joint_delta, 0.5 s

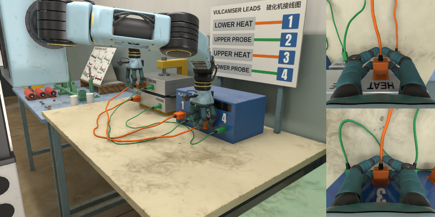R joints 84 34 -105 72 92 -72 -52, 542 -206 51, -4 0 -100, -1 100 0, 3, tips 19 -8 132, 19 11 132, -19 23 131, -19 -22 131. L joints 92 45 -101 83 94 -83 -54, 527 253 136, -5 1 -100, 1 100 0, 2, tips 19 9 132, 19 -9 132, -19 -23 131, -19 23 131. Torso joints 767. Base. Camera -109 -878 375, 56 78 -27, 81 -59 -1

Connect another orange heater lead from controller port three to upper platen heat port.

R504518499536489505520497t500526484i500464476m500466483r500534484 L502504500507499500503498t500474484i500535476m500536482r500465483 B500500500
